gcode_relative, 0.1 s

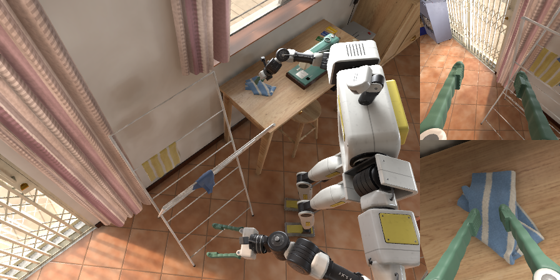R 417 -673 841, 27 -33 -91, -79 -61 -1, 32. L 605 519 1265, 91 -8 -42, -9 -100 0, 90. Camera 554 773 2408, 8 -51 -85, -99 -10 -4

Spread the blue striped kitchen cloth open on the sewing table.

T1 G91 G1 X13.8 Y-10.5 Z-1.8 A1.1 B0.8 C-1.8 S32.5
T2 G91 G1 X0.0 Y0.0 Z0.0 A0.0 B0.0 C0.0 S89.0
